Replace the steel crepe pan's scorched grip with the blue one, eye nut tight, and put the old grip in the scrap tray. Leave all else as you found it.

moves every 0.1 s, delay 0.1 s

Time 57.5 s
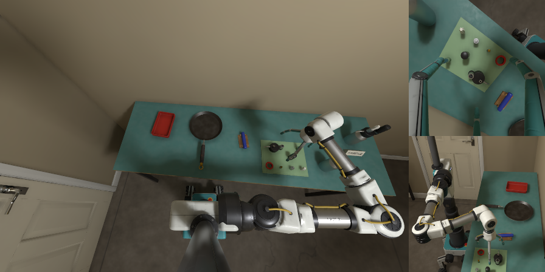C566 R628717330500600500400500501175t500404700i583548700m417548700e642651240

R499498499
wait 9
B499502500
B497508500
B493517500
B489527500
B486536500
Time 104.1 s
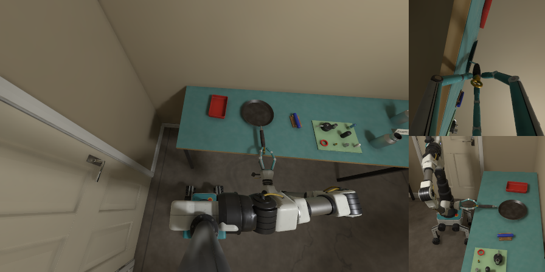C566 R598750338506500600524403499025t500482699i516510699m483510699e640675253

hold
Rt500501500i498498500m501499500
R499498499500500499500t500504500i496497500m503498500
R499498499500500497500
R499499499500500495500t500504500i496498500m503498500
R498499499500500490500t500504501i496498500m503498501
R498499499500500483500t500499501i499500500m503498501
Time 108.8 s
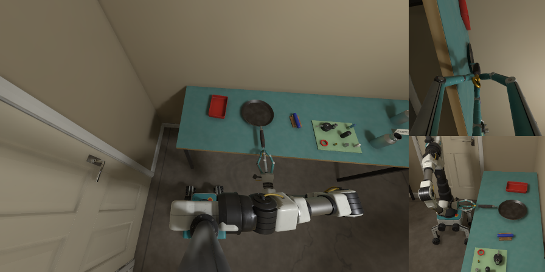C566 R598750333505500600562422497012t500487699i510506699m490506699e640674253

hold
hold
Rm511490495
R501496499501500504500
R505492500501500512500
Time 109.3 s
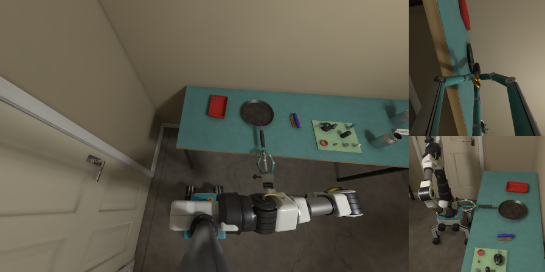C566 R598750333505500600562422497012t500487699i510507699m490506699e640674253

R510487501501501523500
R514482502501501535500
R517479504499503543500
R519479507496504548500t500515495m512489495
R520480510492507549500t500516494i484487493m514488494
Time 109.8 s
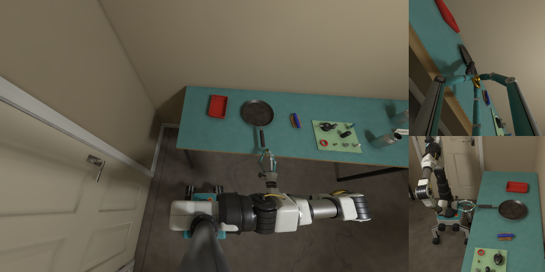C566 R602746333506501600582443496012t500487699i510507699m490505699e641668249

R520481511487510548500t500518493i483486491m516487492
R524483515483513547500t500519493i482485491m518487492e498451456
R532485522481515545500i483485491
R536487526479518544500
R530489524478521542500
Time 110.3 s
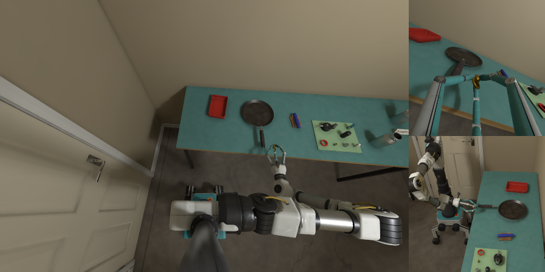C566 R614741340513527595597515483011t500487699i508507699m489505699e642649234

R519490519478522539500i484484492
R508492514479522535500e496472504
R503494511480523532500e497470518
R498497508481525529500e498471526
R495499505481527528500
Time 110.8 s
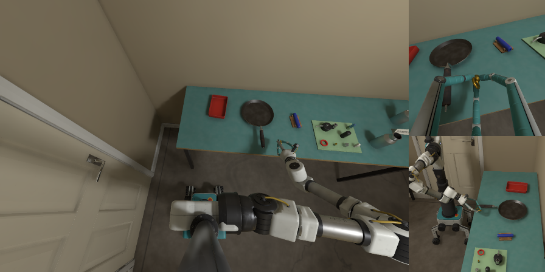C566 R623740347515563576565552445011t500487699i508507699m489505699e639635229

R496500503481529526500
R500502504481530524500
R504503507481532523500t499519493i485483491m519488491
R505505509481536522500e505516527
R504507508480540522500
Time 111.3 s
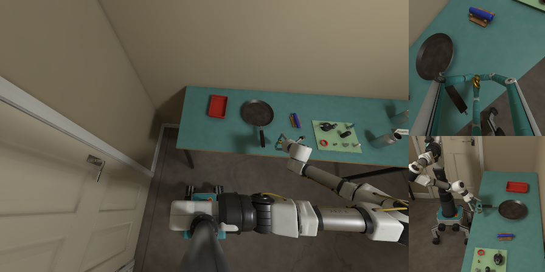C566 R623742348512586549513548413011t500487699i508507699m489505699e639627241

R503510506480543520500
R501512504480545518500
R499514502482546515500
R497517500484547512500t499519493m518489492
R497522500486543508500
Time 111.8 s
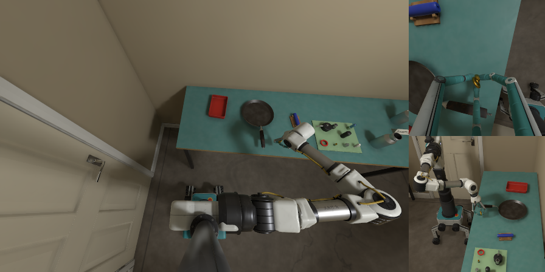C566 R625748349505598517447517417011t500487699i509507699m490505699e642652250

R496526500488536506500
R497526500492523503500t499516494i488484493m514490494
R498522499496512501500t499514495i491486495m511492495
R499513499t499514495m511492496
Rt499514495
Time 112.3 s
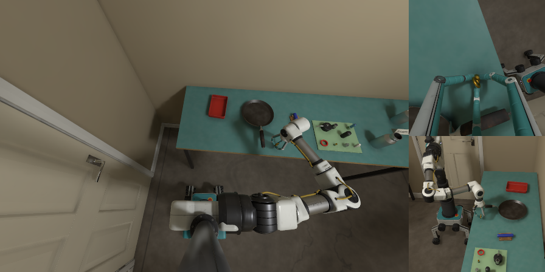C566 R623757348499600501414500449011t500487699i510507699m490505699e638677256

R499501499t499515495i490488495
hold
hold
hold
R499500499
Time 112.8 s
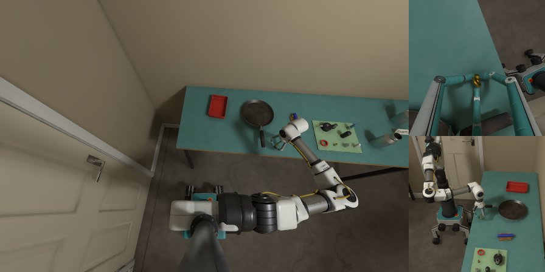C566 R623760348500600500413500450012t500487699i511506700m491506699e638678257

R499501499
R499502499i489488495m509491496
R499498499t499516494i487488494m510490495
Rt499517494i486487493m511489494
Rt499516494
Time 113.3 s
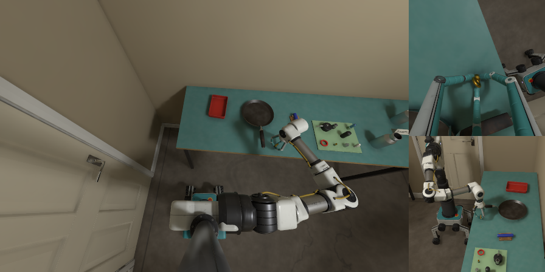C566 R624760348500600500413500450012t500487699i511506700m490505699e638678257

hold
hold
hold
Rt500511497i490491496m508493497
R499497499t500503499i497497499m502498499
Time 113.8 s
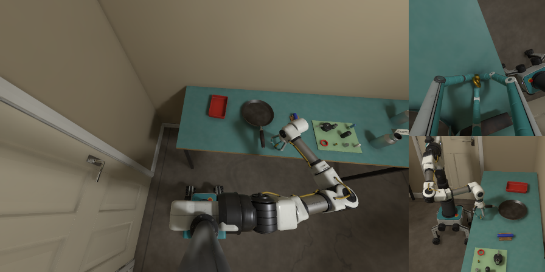C566 R624760348500600500413500450012t500487699i511506699m490505699e638678257

Rt500499500i501500500m499500500
R499495499500501500500t500499500i501500500m499501500
R498485498500504500500t500499500i502501500m498501500
R497473498500507500500t500498500i502501500m498501500
R495457499501513500500t500494500i506503500m494503500
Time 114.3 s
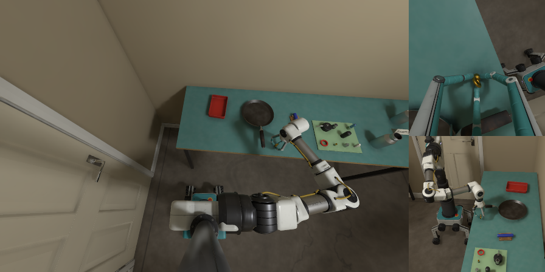C566 R623758347500600500412500452017t500484700i513508700m488507699e638677257

R489448501500518500500t500489500i510506500m489506500
R472453508500524500500t500489500i511506500m488507500
R455466515500527500500
R445485520500527500500t500497500
R445498520500524500500m499501500e480536537
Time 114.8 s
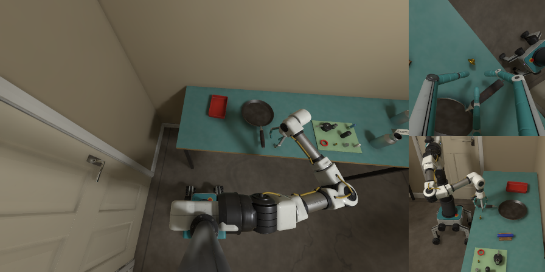C566 R613741351500600501402500481045t500471700i525514700m475514699e638677261

R454506516500519500500e485522529
R466508511500514500500e490511520
R480506505500509500500e494506511
hold
hold
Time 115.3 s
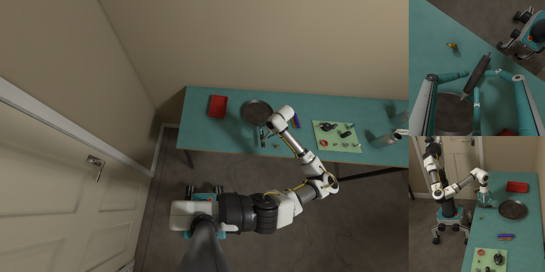C566 R598743356501600501400500505045t500471700i525515700m475514699e632687272

hold
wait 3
R499502500500499500500
R498507500
R497513500
R498516499500499500500
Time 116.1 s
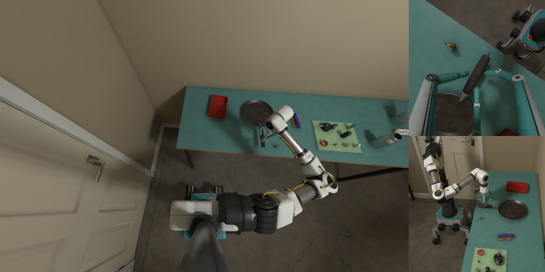C566 R598744357500600500400500505046t500471700i525515700m475514699e632688273

R499514498
R501511498
hold
R500502499
hold
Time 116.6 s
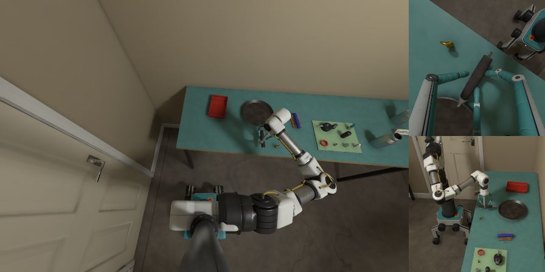C566 R598750357500600500400500504046t500471700i525515700m475515699e631690272

hold
hold
Rt500509500
Rt500510499
Rt500511499
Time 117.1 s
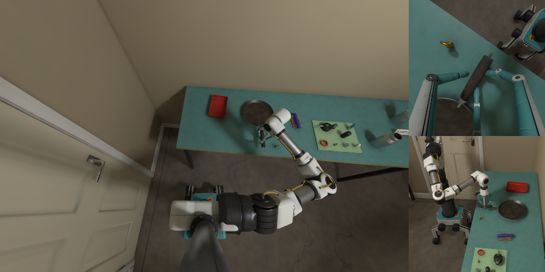C566 R598750357500600500400500505044t500473700i525515700m475515699e631690272

Rt500511499
hold
Rm500498500
Rt500506499i500497499
Rm500496500
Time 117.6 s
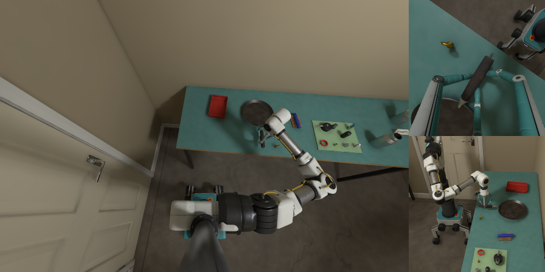C566 R598750357500600500400500505039t500482700i525517700m475516700e631690272

hold
hold
R500499491
R501498482
R501498471
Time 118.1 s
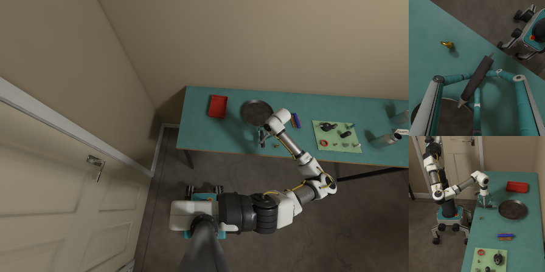C566 R598750356500600500400500504039t500482700i525516699m475516700e631689271

R500498463
R499499456
R498499452
R497499449
R496499449
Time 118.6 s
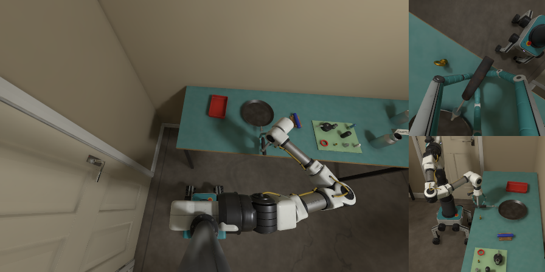C566 R598750343500600501400500504039t500483700i526517699m474517700e639677258

R496499452
R496499458
R496499466
R497499475
R498499485
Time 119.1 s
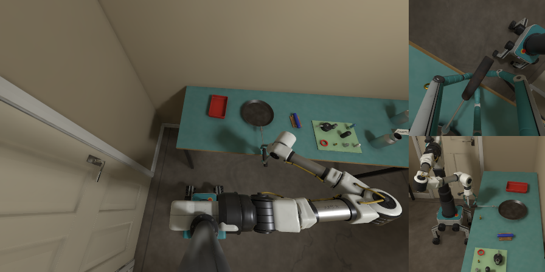C566 R597750322501600501400501504039t500483700i526517699m474516700e642645249

hold
hold
hold
hold
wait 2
R495487501
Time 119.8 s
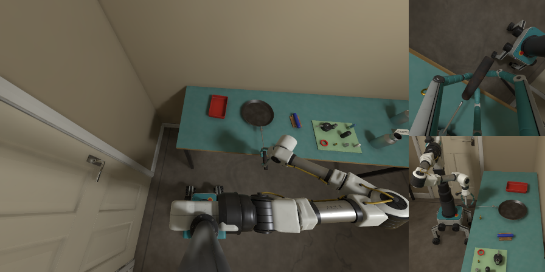C566 R597750318500600500400500505039t500483700i526517699m474516700e641639248

R490477505
R476474513
R464481519
R462489521500500501500e499596519
R468492520e493584522
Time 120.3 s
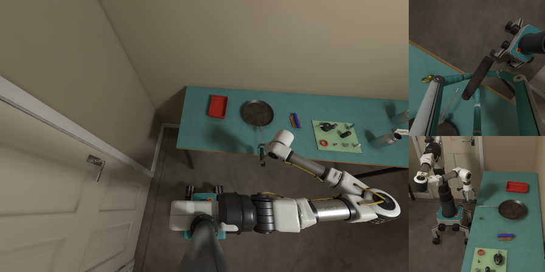C566 R591743322500600501400500504039t500483700i526517699m474516700e643649250

R479494513e492547518
R488496506
R495498501
hold
hold
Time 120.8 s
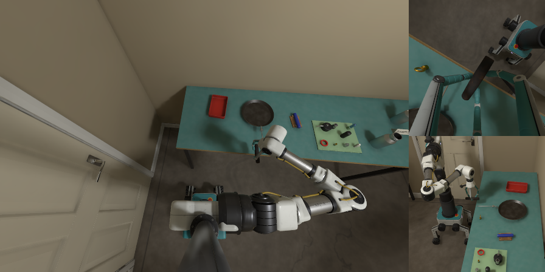C566 R582742327499600501400499505039t500483700i526517699m474516700e640672256

hold
B507500500
B518501500
B525502499
B519502499
hold
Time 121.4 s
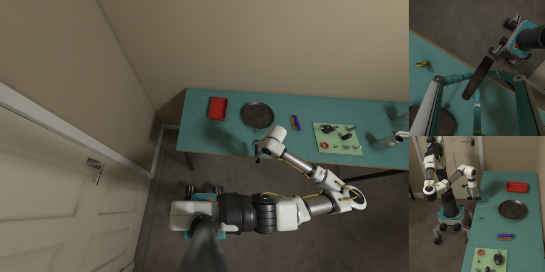C566 R582742328499600501400499505039t500483700i526517699m474516700e640672256

hold
hold
hold
hold
hold
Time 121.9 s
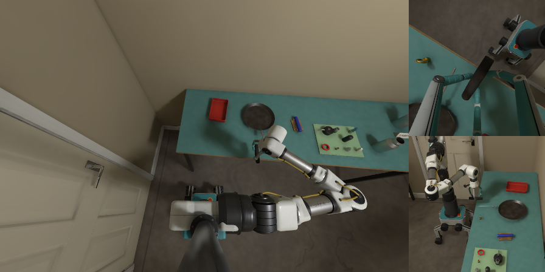C566 R582742327499600501400499505039t500483700i526517699m474516700e640672256

hold
hold
hold
R493499509
R485499521500500501500
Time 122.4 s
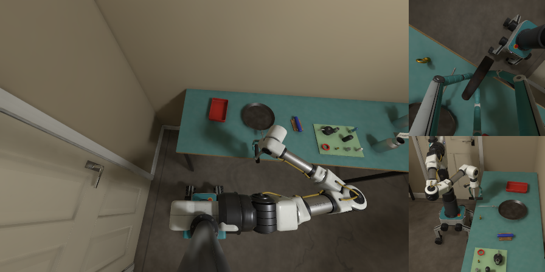C566 R582742327499600501400499505039t500483700i526517699m474516700e640672256

R475499537500500502500
R469499549500500502500e473545551
R462500559500500503500e470530561
R458501565500500503500e470511566
R456501568501500503500e466508565
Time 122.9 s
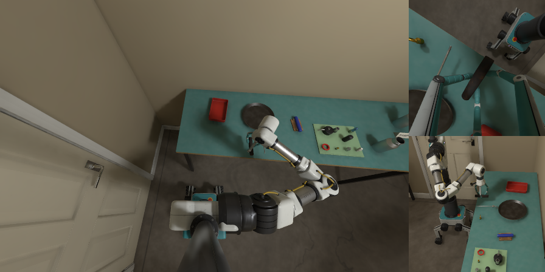C566 R573742343496600500400496505039t500483700i526517699m474516700e631690273

R456501568501500503500e465501562
R456500569501500503500e460502559
R457500571501500504500e455501556
R457501571502500504500
R458502570502500504500
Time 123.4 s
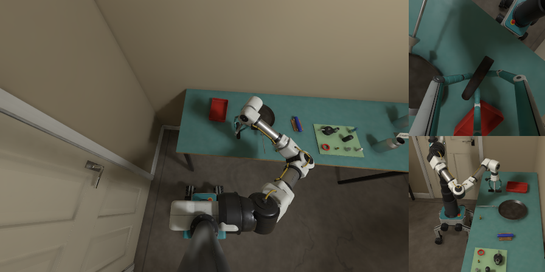C566 R556743370492600499400492504039t500483700i526517699m474516700e613691302

R457501570502500503500
R456498570502500503500
R456497569502500504500
R459500565
R467510553502500503500
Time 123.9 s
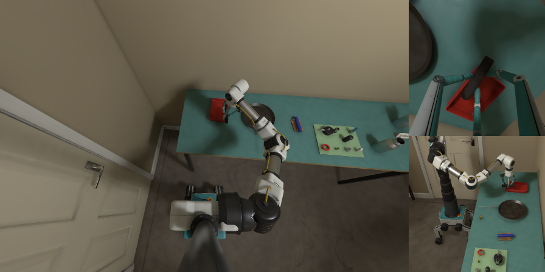C566 R538744400487599499401487504039t500483700i526517699m474516700e587689323

R475522540
R485530523
R493531510501501501500
R499529502
R501524499
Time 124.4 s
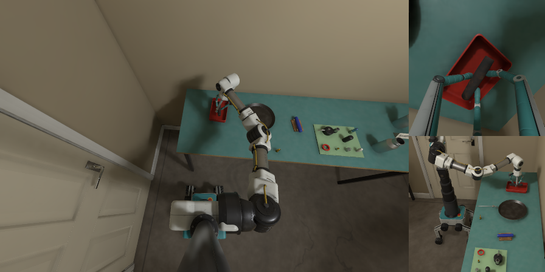C566 R526751420483599500401483504039t500483700i526517699m474516700e568685332

R500516498501500500500
R499507499
hold
hold
hold
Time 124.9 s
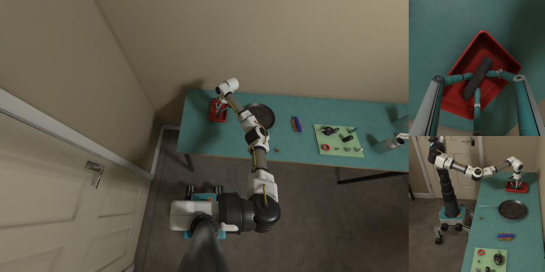C566 R526759420483599501402483504039t500483700i526517699m474516700e567688331

hold
hold
R500499498
hold
hold
R499499498
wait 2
Rt500503499i500498500m500498500
Rt500501500i500499500m501500500
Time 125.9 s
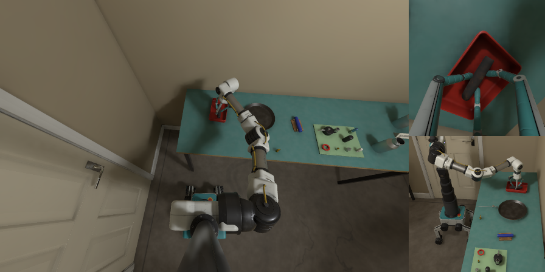C566 R526759420483599501402483504040t500483700i526517699m474516700e567688331

R498498498t500499500i501501500m499501500
R498496498t500498500i502501500m498501500
R498487498t500497500i503501500m497501500
R499476499t500497500i503501500m497501500
R503461499t500492500i504501500m496501500
R511452498t500491499i502500500m498499500
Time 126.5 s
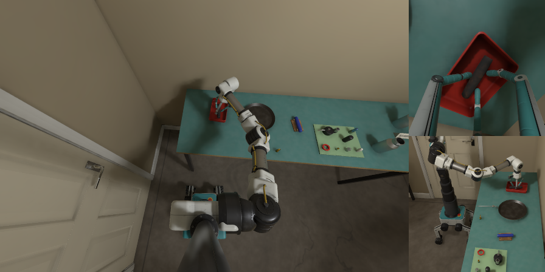C566 R526756420483599501402483504046t500479701i528518700m472518700e567687331

R529454496500499498500i500499500m501498500
R549465493500498497500i498498500m503497500
R565479491500498496500i497497500m504497500
R571489489500498495500i496497500
R565495491499498496500
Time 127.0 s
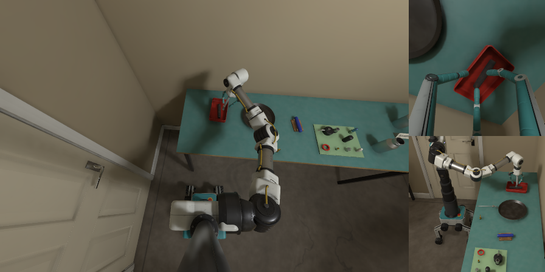C566 R541740419486599501401486502050t500470700i529517700m473516700e578681330

R556497493499497496500
R543497496500498497500t500501500
R532497497500499497500
R518497497
hold
